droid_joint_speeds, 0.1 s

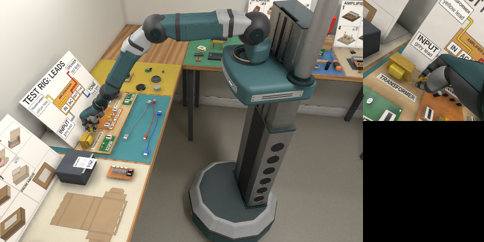R joints 9 83 63 -4 12, 743 -81 841, 4 12 -99, 95 -31 1, 0, tips 16 35 124, 18 58 126, 6 44 68. Torso joints 830. Base. Camera 425 836 1711, -9 -72 -69, -99 14 -2

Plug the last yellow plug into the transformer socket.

[0.00, -0.05, 0.04, 0.01, 0.00, 1.00, 0.000, 0.000, 0.000, 0.000, 0.000, 0.000, 0.000, 0.000, -0.009, 0.000, 0.000, 0.000, 0.00]
